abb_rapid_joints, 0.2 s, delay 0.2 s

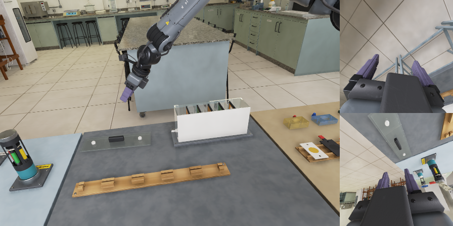R joints -16 114 -52 75 -6 5 -25, 292 -889 1045, 31 -49 -82, 84 54 0, 44. L joints 35 -14 -25 68 13 -106 16, 568 -7 971, 0 0 -100, 0 -100 0, 94. Torso joints 520. Base. Camera 708 -177 1415, -58 -64 -50, -71 70 -7
T_ROB_R: MoveAbsJ [-15.8,113.7,-52.5,75.3,-5.7,5.3,-25.2], vmax, fine, tool0;
T_ROB_R: g_MoveTo 44.2;
T_ROB_L: MoveAbsJ [35.1,-14.2,-25.2,68.2,13.2,-106.0,15.8], vmax, fine, tool0;
T_ROB_L: g_MoveTo 94.0;
Set_torso [519.5];
Set_base [0.0,0.0,0.0];

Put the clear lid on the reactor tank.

T_ROB_R: MoveAbsJ [-19.5,103.6,-45.2,61.7,5.6,4.9,-40.3], vmax, fine, tool0;
Set_base [0.0,0.1,0.0];
